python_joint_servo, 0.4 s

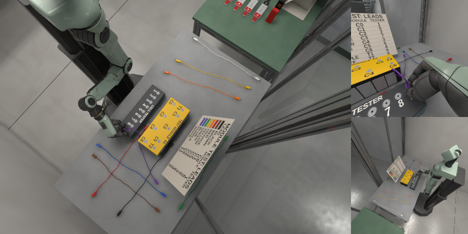R joints 74 -14 134 46 -94 -3, 344 -220 83, 42 42 -81, 72 -69 1, 0, tips 18 43 148, 22 68 150, 8 55 75, -14 52 67. Torso joints 656. Base. Camera 682 -191 1289, -14 17 -98, 76 65 0
arm.servo_j([1.289, -0.244, 2.341, 0.795, -1.641, -0.056])
arm.gripper.move(0.000)
arm.move_thumb(0.018, 0.043, 0.148)
arm.move_index(0.022, 0.068, 0.150)
arm.move_middle(0.008, 0.055, 0.075)
arm.move_ring(-0.014, 0.052, 0.067)
torso.move(0.656)
base.move(0.000, 0.000, 0.000)

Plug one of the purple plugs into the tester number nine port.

arm.servo_j([1.280, -0.257, 2.322, 0.782, -1.624, -0.071])
arm.move_thumb(0.024, 0.078, 0.132)
arm.move_index(0.029, 0.032, 0.132)
arm.move_middle(0.008, 0.055, 0.076)
arm.move_ring(-0.014, 0.051, 0.067)
torso.move(0.655)
base.move(0.000, 0.000, 0.001)
